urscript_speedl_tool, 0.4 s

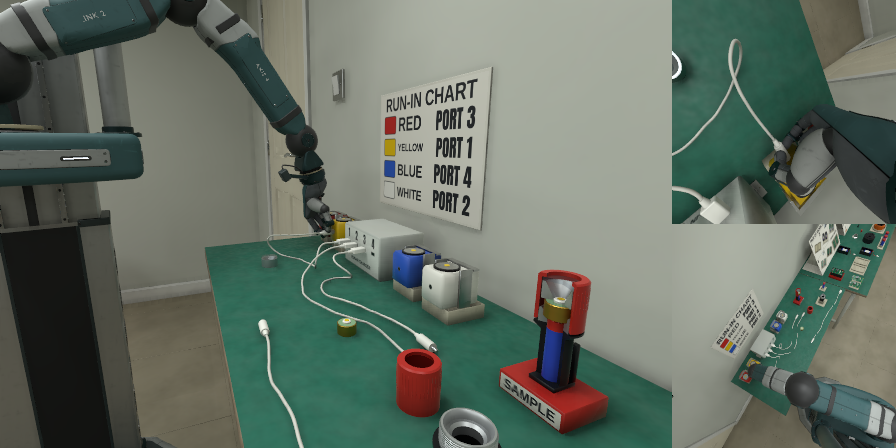R -16 215 891, 54 75 -39, -30 60 74, 1, tips 19 35 106, 18 57 108, 7 45 62. Base. Camera 1060, 0 21 98, 100 1 0

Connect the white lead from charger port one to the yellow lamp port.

speedl(in_tool([0.018, 0.004, -0.006, -0.01, 0.00, -0.01]), a=5)
rq_move(255)
set_thumb([0.000, 0.000, 0.000])
set_index([0.000, 0.000, 0.000])
set_middle([0.000, 0.000, 0.000])
set_base([0.000, 0.000, 0.000])
